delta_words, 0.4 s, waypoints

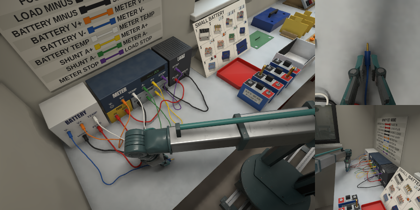R -12 679 234, 36 93 9, 28 -1 -96, 11. Base. Camera 700, -5 80 60, 100 6 0

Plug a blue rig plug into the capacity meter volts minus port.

R left 15 up 92 away 16 ccw 26 close 11 B500500500
